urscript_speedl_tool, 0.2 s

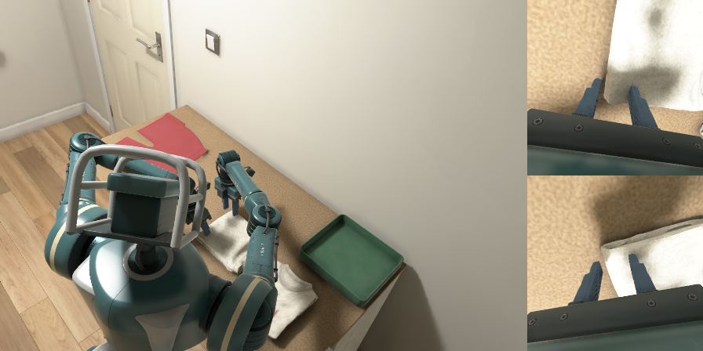R -27 1051 957, 7 99 -13, 71 -14 -69, 40. L -118 1051 859, 25 97 5, 71 -15 -69, 40. Base. Camera 1097, 6 67 74, 100 -9 0

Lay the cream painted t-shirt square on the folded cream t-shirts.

speedl(in_tool([-0.002, -0.009, 0.049, 0.00, 0.00, 0.00]), a=5) # right
rq_move(162) # right
speedl(in_tool([-0.012, -0.003, 0.048, 0.00, 0.00, 0.00]), a=5) # left
rq_move(162) # left
set_base([0.000, 0.000, 0.00])
